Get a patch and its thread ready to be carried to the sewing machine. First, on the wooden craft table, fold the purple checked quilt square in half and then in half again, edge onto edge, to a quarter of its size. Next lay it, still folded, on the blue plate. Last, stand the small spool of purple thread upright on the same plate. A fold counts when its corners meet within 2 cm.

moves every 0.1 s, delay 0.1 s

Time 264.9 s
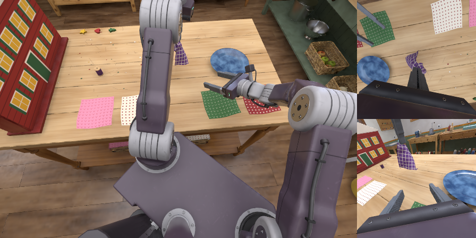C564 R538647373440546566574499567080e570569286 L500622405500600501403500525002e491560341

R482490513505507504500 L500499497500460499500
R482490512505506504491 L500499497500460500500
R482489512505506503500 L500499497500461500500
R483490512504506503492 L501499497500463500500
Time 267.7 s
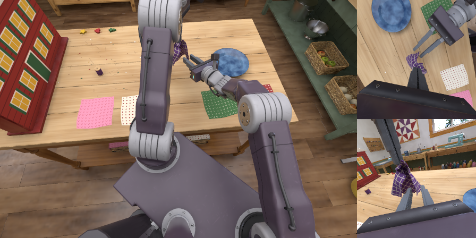C564 R512643400452528583587500550028e549584294 L500622403500600501454501411002e491558339

hold
hold
R500499499500500500488
hold
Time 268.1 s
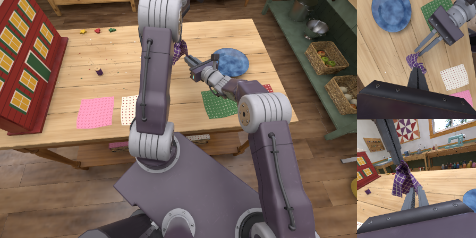C564 R512643400452527583587500550002e549584294 L500622403500600501454501411002e491558339

hold
hold
hold
hold
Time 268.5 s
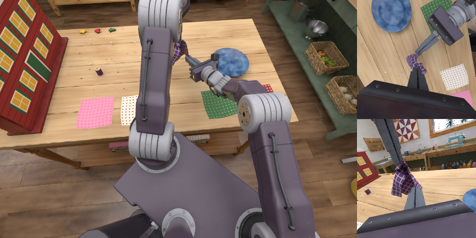C564 R512643400452527583587500550002e549584294 L500622403500600501454501411002e491558339

hold
hold
R500497500503498496500 L497501498501503500500
R500496502505496490500 L495503498501506499500
R500495503507495486500 L493505498501508499500
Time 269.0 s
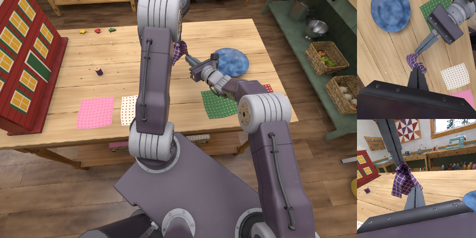C564 R512643400452527583586495551002e549584294 L500623403500600501451501413002e491557339

R499493505509495484500 L493506498501509499500
R499493505511494482500 L492507497502511499500
R499492506512493480500 L491507497502512499500
R500492506512492479500 L490507497502513499500
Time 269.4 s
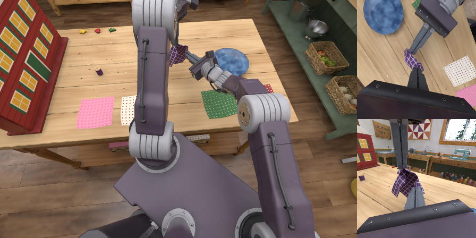C564 R512640404452528583574463556002e549585294 L496627403503600503437504422002e488554337

R499492506512492479500 L490508497501513499500
R499492506512492479500 L490508497501513499500
R499492506512492479500 L490508497502513498500
R500492506512493479500 L491507497502513498500
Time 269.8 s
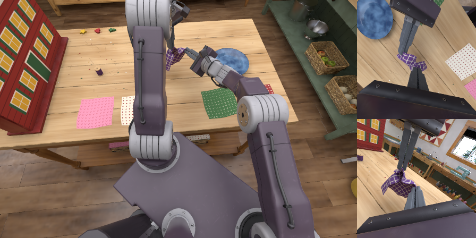C564 R511637407451530582550433555002e549587295 L492631402506600504423507436002e485553336

R500492506512493480500 L491507497502513499500
R499492505511493481500 L491507497501512499500
R500493504510494483500 L492507498501510499500
R500494503509495485500 L493506498501509499500
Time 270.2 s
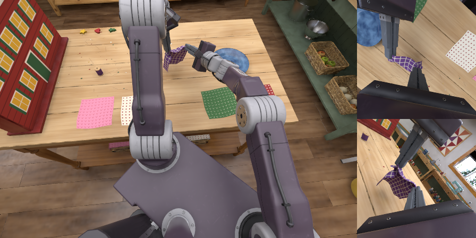C564 R511635410451531582523414546002e549589295 L488634402509599505414510451002e483553336

R499495503507496489500 L495504498501507500500
R500497501504497494500 L497501498501504500500
R501498499
hold
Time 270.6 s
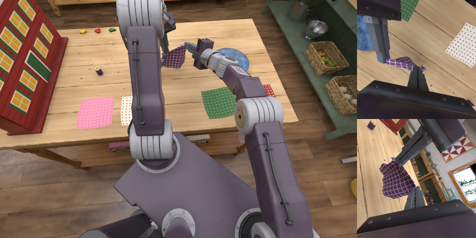C564 R511634411450531581511410541002e549591296 L487636402510599506411511457002e482553335

R502498499500501500500
hold
hold
hold
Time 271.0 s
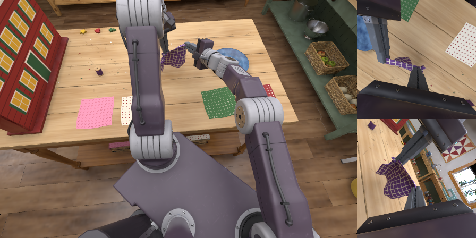C564 R511634411451531581511410541002e549591296 L487636402510599506411511457002e482553335

hold
hold
R500502498 L500503498
R500506497 L501507498
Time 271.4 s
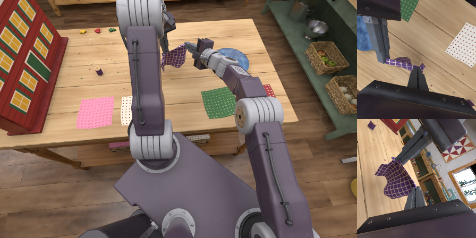C564 R511634411451531581511410541002e549591296 L487636402510599506411511457002e482553336

R503511496500500500500 L504512497500500500500
R507514494499499499500 L507514495500500499500
R510515491498498498500 L511515492499500498500
R513516488498497497500 L513515488499500497500
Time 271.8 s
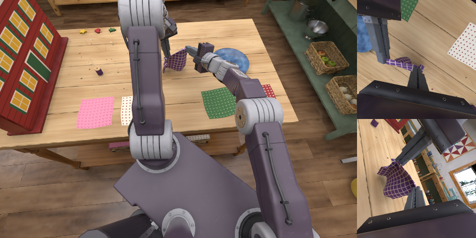C564 R512639410450532581510410542002e550592296 L489642401511599505411512457002e483554336

R514517484497495496500 L514517484499500496500
R514519480497494495500 L514519481499500495500
R513521476496495495500 L513522477499500495500
R512523473496495495500 L512523474498500495500
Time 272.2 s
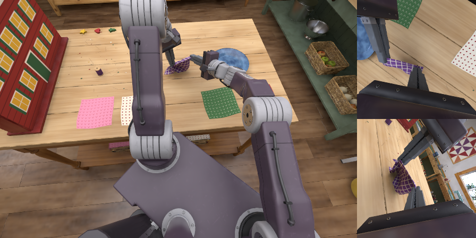C564 R518647403447538576502411546002e554590296 L494650394517599503411516456002e483553335

R511524471496494495500 L510524472498500495500
R509524470496494495500 L509524471499500495500
R508524470496493495500 L508524471499500495500
R507522472496493494500 L506523473498500495500
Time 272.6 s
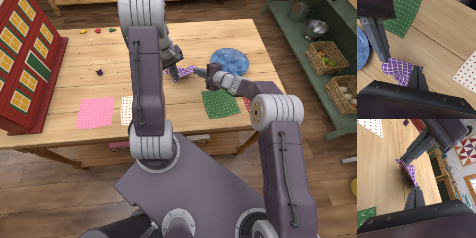C564 R522658392445546569492414551002e557586295 L499661383523597501413522456002e483552334

R505520476496493494500 L504520476498500495500
R505517479497494495500 L503516479498500495500
R505512483498496496500 L503512483499499496500
R505506487498497497500 L504507487499500497500
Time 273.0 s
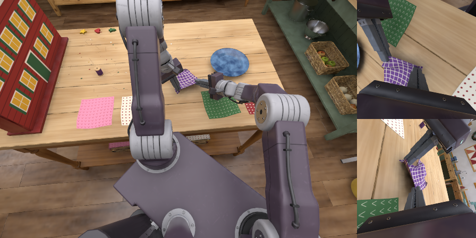C564 R525667381442554562480418553002e560585294 L501670373531595499415527454002e482553336

R503502492 L502502492
R502500496499499499500
R501499499 L499499499500500500500
hold
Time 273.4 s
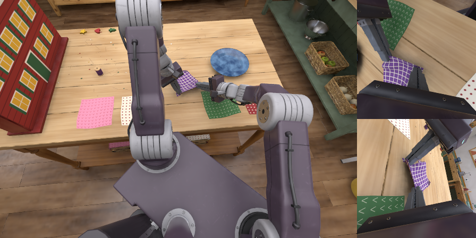C564 R525668380442556559477419554002e561584294 L502671371532595498416528454002e481554336

hold
R506498501 L504499501
R511498503 L509499503
R515499506 L514499505
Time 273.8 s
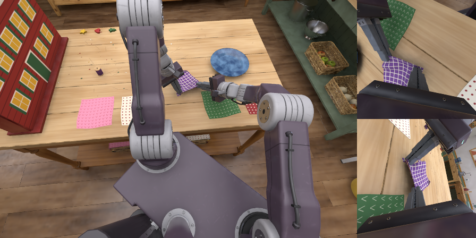C564 R527668380442556559477419554002e562585294 L504671372532595498416528454002e483554337

R517499507 L516498507
R519498508 L518498507
R520498508 L519498507
R519499507 L518499506
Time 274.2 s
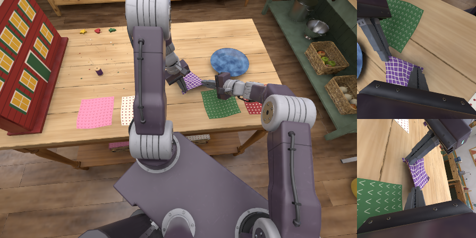C564 R534668384442556559477419554002e566589295 L511671375532595498415527454002e487555338

R517498506 L515498506
R511498504 L510498504
R507498502 L506498502
hold
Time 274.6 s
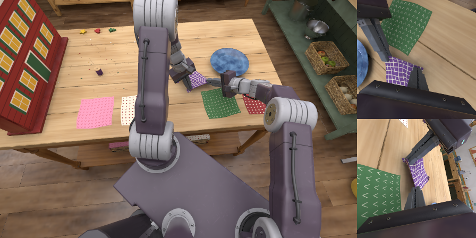C564 R539667386442556559477419554002e569591295 L516671377532595498416528454002e489556338

hold
R501499499
hold
L500499499500500501500
L500500499500501505500
L500501499501501509500
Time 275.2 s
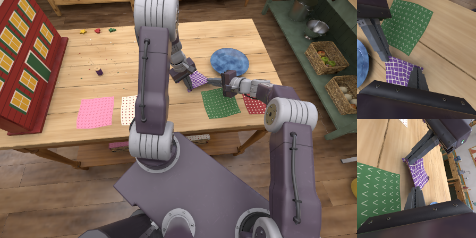C564 R539667386442556559477419554002e569591295 L516671377531595498415527454002e491556338

L501502499501502511500
L501502499501502511500
L501501499502501511500
L500501499502500511500
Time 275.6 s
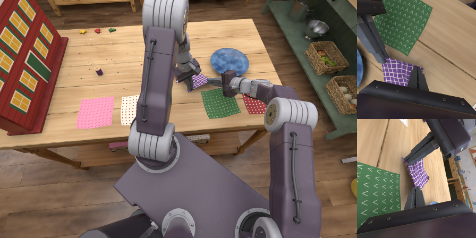C564 R539667386442556560477419554002e569591295 L516672377516599499411514456002e496556337

L500502499501500511500
L500502499501500511500
L500503499
L499504499501501503511
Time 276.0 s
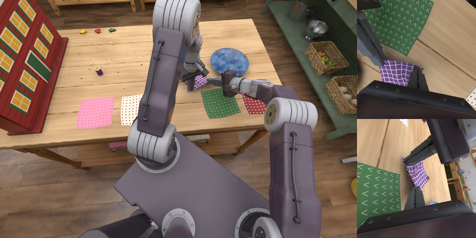C564 R539667386442556560477419554002e569591295 L516672377503600500410502456002e501557337

L497505498
L494505496500500500523
L493502496
L493502496500500500512
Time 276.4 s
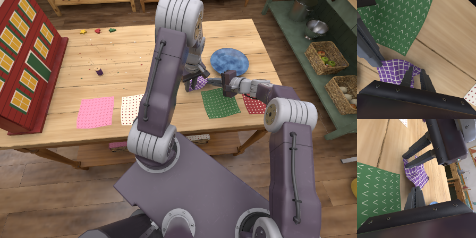C564 R539667386442556560477419554002e569592295 L515673377501600501410501457025e501556336

L492502495
L493502495
hold
hold
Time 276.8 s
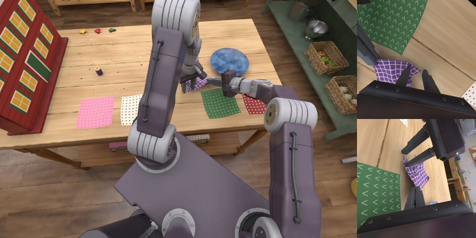C564 R539667386442556560477419554002e569592295 L512673376501600502410502457038e499555336

hold
L499496498
L499489498499501501506
L498479500499506501500
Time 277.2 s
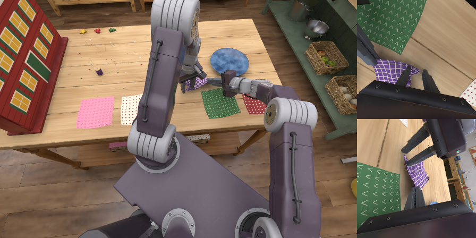C564 R539667386442556559477419554002e569591295 L512671375500600501410501457037e499554334

L494474500500513501519
L488475503500527500500
L484479506500539500506
L485487506500539501500
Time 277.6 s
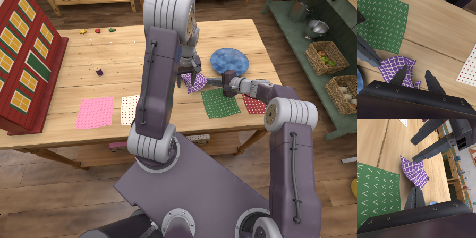C564 R539667386442556560477419554002e569591295 L509662377501600501401501485062e496550331

L488495504500534501506
L490498503500531501500
L489498503500531501506
L488499503500539501500
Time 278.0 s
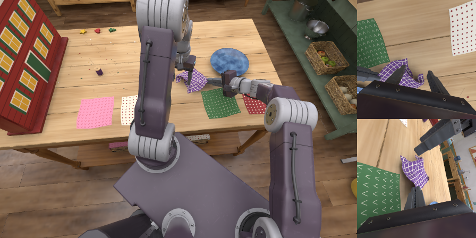C564 R539667386442556560477419554002e569591295 L503660379500600501406500535074e493550331

L488501503500544501500
L491502502500533500500
L496502501500518500500
L499500500501507501500
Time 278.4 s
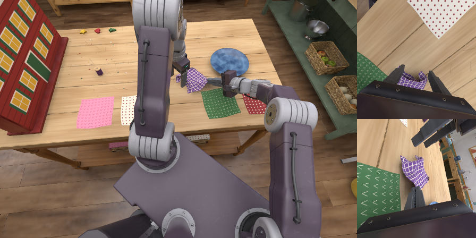C564 R539667386442556560477419554002e569591295 L499661380501600500436500577074e491550332

hold
hold
L500499499500500500500
hold
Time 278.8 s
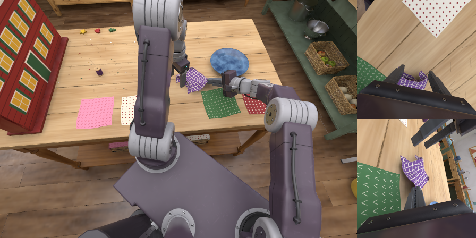C564 R539667386442556560477419554002e569591295 L499661381500600501439499579074e491551332

hold
L508507497500496500500
L516515495500493500500
L517519495500493500500
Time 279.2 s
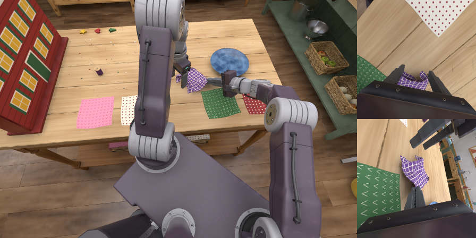C564 R540667386442556560477419554002e569591295 L501663380500600501436499577074e492551333

L513519497
L507517498
L502513499
L500509499501499499500
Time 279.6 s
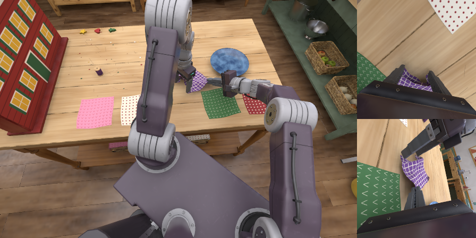C564 R539667386442556560477419554002e569591295 L506671379500600500433499574074e496555336

L500506498
L500503499
L500502499
hold
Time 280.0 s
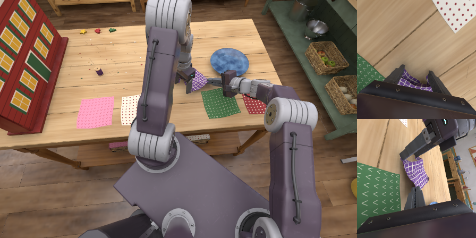C564 R539667386442556560477419554002e569591295 L506673380501600501432500573074e496557338

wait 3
L500502498500500500509
L498502497
L496502496500500501518
L495502495
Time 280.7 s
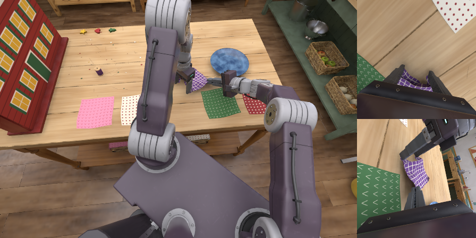C564 R539667386442556560477419554002e569592295 L505673379501600501432500573092e495557338

L495502494500500500509
L495502494
L495502494500501501509
L494502494
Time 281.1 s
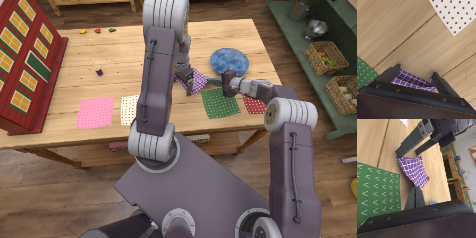C564 R539667386442556560477419554002e569592295 L504673378501600501432500573109e494556337

L495502495
L496502496
L497502497499500501500
L498502497
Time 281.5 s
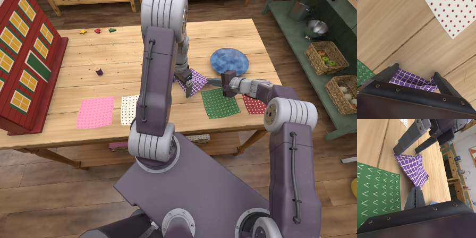C564 R539667386442556559477419554002e569592295 L502673377501600501432500573110e494555337

hold
hold
hold
L499500498498500498500
L499498498496501497500
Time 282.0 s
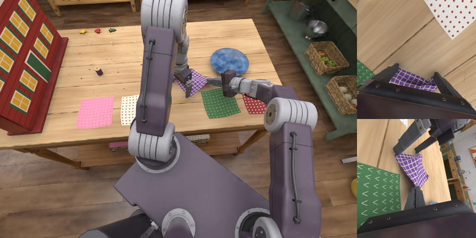C564 R539667386442556560477419554002e569592295 L502673377501600501432500573110e494555337

L496499499496508498500
L493500501498515499500
L491500501499518499500
L490501502499519500500
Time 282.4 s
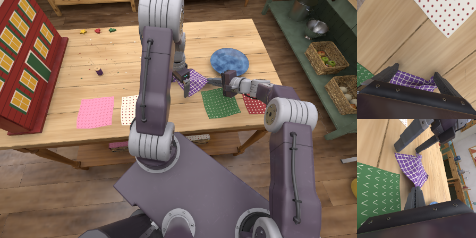C564 R539667386442556560477419554002e569591295 L500672378503600497443504582110e491556338

L490501503499519500500
L490501503499518500500
L493501502499514500500
L496500501500508500500
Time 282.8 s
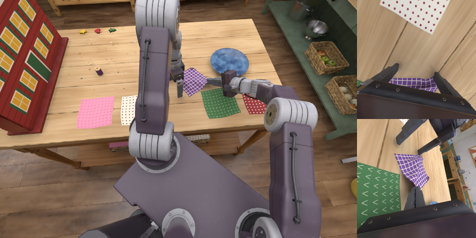C564 R539667386442556560477419554002e569592295 L496672379502600496467505594110e490557339

L499495499
L500487499500501500500
L503477500503498501500
L507471501505494502500
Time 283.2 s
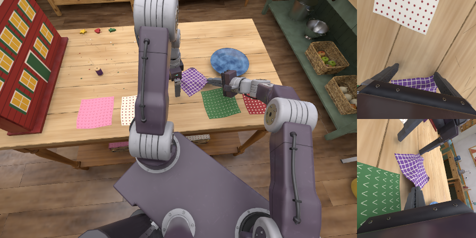C564 R539668386442556559477419554002e569591295 L495670379502600496471504596110e489556338

L512471504504490502500
L515476507501488500500
L510486505499492500500
L503495502
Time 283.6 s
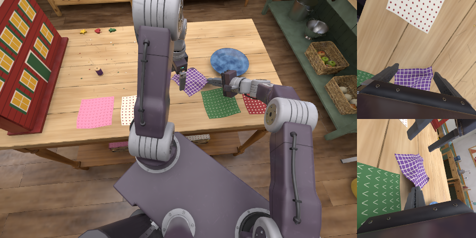C564 R539667386442556560477419554002e569591295 L500659382500600502459499591110e491550332

hold
hold
R502500497
R503502497500500500510
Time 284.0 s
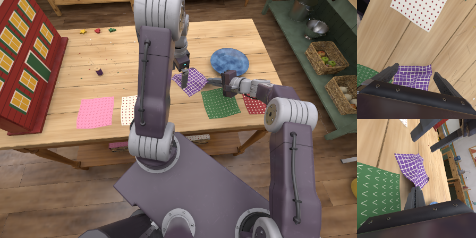C564 R539667386442556560477419554002e569591295 L501658382500600500457499590110e492550332

hold
R501500498
hold
R501499498
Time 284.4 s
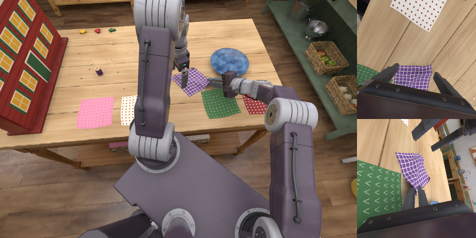C564 R540668385442556559477419554012e569592295 L501658382500600500457499590110e492550332

R504499497
R508499496
R513498495
R517496493
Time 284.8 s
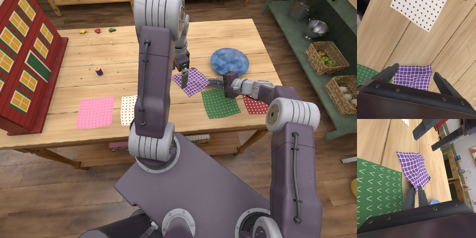C564 R543668384442556559477419554012e571591294 L501658382500600500457499590110e492550332

R522488490
R527479489
R531471488
R531468487
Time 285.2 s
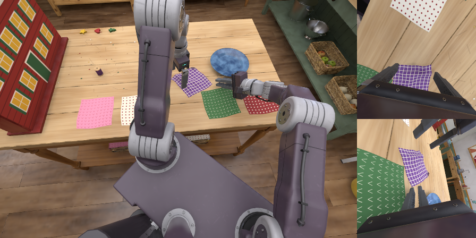C564 R551664381442556560477419554012e575587292 L501658382500600500457500590110e492550332

R526472489
R519479492
R510488495
hold
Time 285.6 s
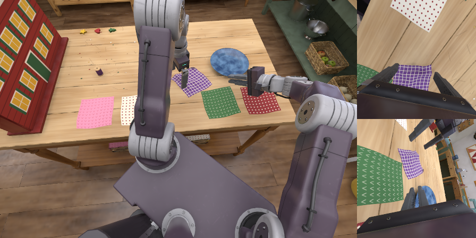C564 R563652377442556560477419554012e581579287 L501658382500600500457500590110e492550332

hold
hold
L510500508502508500461
L519502518503517500460
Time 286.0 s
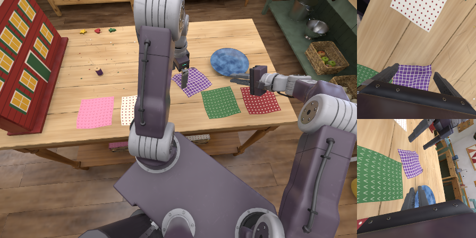C564 R563652377442556559477419554012e581579287 L502658384500600501461499592110e493551333

L523504523503521500460
L522505523503521500460
L522506523504520500460
L522507523504520500460
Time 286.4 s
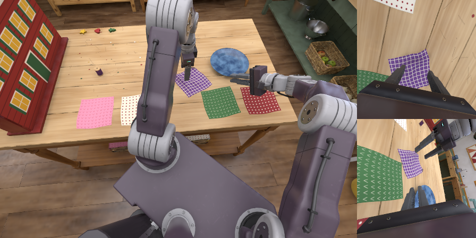C564 R563652377442556559477419554012e581579287 L510660392500600505487496599062e496556337

L522509523504520501462
L521511521504519501500
L513515513503512500500
L505519505
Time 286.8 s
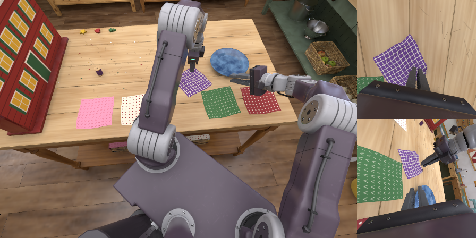C564 R563652377442556560477419554012e581578287 L519665402501600509514491599007e501564342

L500517500
L500513498
L500508499
L500505499
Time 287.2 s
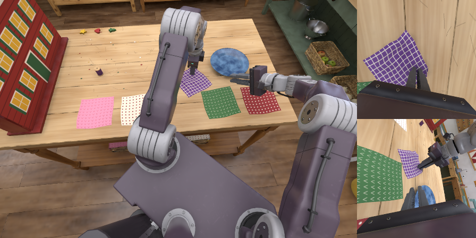C564 R563652377442556559477419554012e581578287 L520672402501600509516491598007e502569345

hold
hold
L500501501499501500509
L501501504497501501519
